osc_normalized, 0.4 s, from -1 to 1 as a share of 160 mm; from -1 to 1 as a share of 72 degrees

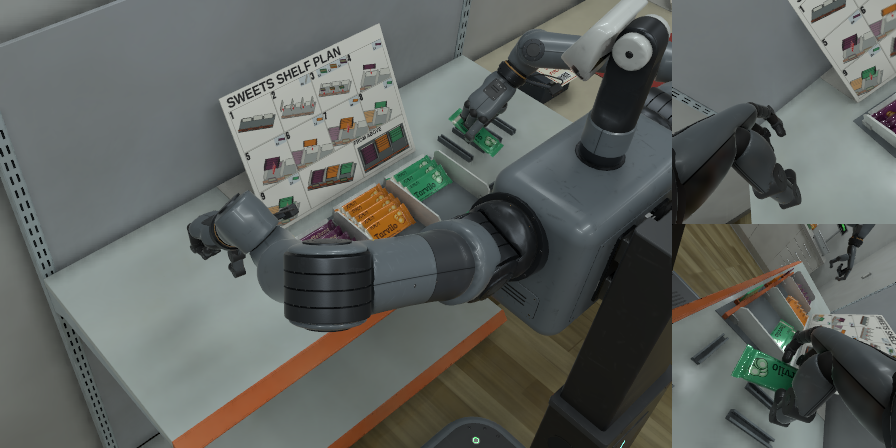R 465 -299 90, 27 -1 -96, -3 100 -1, 24, tips 16 19 108, 26 74 109, 6 45 63, -14 43 57. L 470 371 156, 1 0 -100, -100 1 -1, 32, tips 17 -13 109, 27 -79 111, 6 -43 75, -13 -40 66. Base. Camera -307 838 1194, 50 -47 -73, -66 -75 3

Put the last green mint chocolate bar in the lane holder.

[-0.074, 0.355, -0.010, -0.132, -0.052, 0.412, 0.83, 0.000, 0.000, 0.000, 0.000, 0.000, 0.000, 0.000, 0.000, 0.000, 0.000, 0.000, 0.000, 0.000, 0.000, 0.000, 0.000, 0.000, 0.000, 0.33, 0.000, 0.000, 0.000, 0.000, 0.000, 0.000, 0.000, 0.000, 0.000, 0.000, 0.000, 0.000, 0.000, 0.000, 0.000]
